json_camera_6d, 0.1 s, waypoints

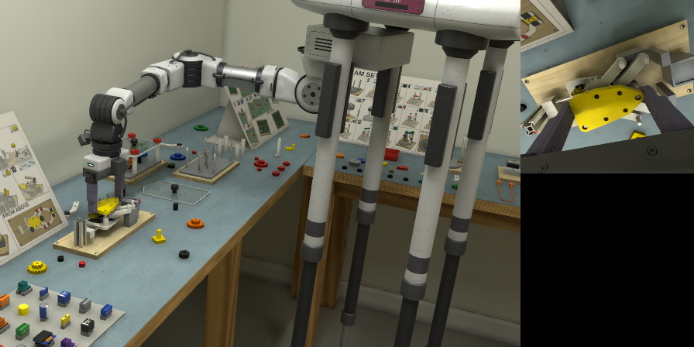R -366 66 1447, -10 94 33, 43 -26 86, 85. Base. Camera 661, 9 -94 -34
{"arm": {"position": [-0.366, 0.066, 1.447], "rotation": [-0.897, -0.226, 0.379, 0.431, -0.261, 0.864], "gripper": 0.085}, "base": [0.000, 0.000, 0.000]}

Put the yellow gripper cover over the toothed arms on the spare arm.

{"arm": {"position": [-0.367, 0.075, 1.450], "rotation": [-0.897, -0.226, 0.379, 0.430, -0.262, 0.864], "gripper": 0.075}, "base": [-0.001, 0.000, 0.000]}
